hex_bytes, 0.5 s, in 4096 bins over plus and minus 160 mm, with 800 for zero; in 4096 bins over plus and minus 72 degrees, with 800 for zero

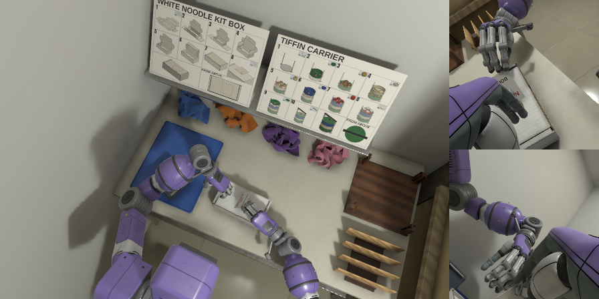R 74 1396 339, -56 42 71, -42 -89 20, 0, tips 15 43 124, 21 53 125, 4 51 123, -12 49 122. L -49 1404 414, -20 98 -1, -87 -17 46, 60, tips 15 -10 124, 21 -85 126, 4 -85 125, -13 -85 122. Base. Camera 2332, 0 92 39, 100 1 0

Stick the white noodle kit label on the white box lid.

7DD72F7F17FA8197F4FFF8008008008008008008008008008008008008008008008008008005F1800800800800800800800800800800800800800800800
